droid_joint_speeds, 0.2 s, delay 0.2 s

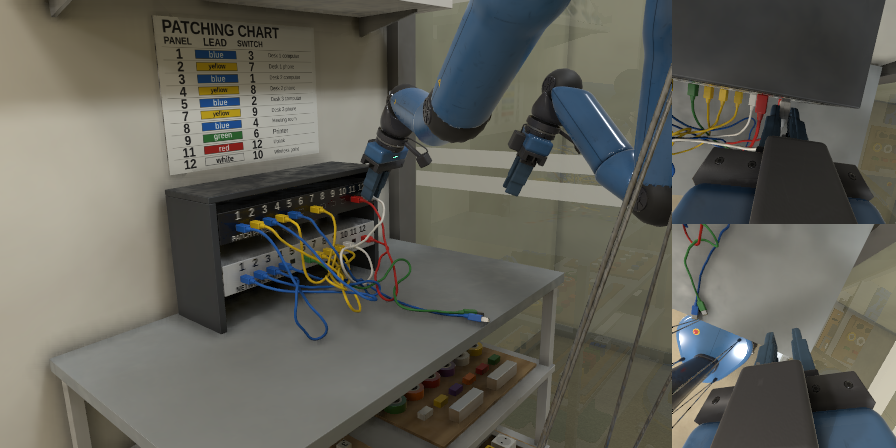R joints 33 -7 136 17 -111 -61, 384 -341 221, 39 8 -92, 57 -81 18, 24. L joints -40 47 50 -17 -78 41, 644 -176 208, 44 0 -90, 0 -100 0, 14. Torso joints 755. Base. Camera -139 761 437, 67 -70 -24, -73 -69 -4

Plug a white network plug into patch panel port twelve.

[0.00, 0.00, 0.00, 0.00, 0.00, 0.00, 0.75, -0.01, -0.04, 0.08, 0.00, -0.04, 0.00, 1.00, 0.000, 0.000, 0.000, 0.00]
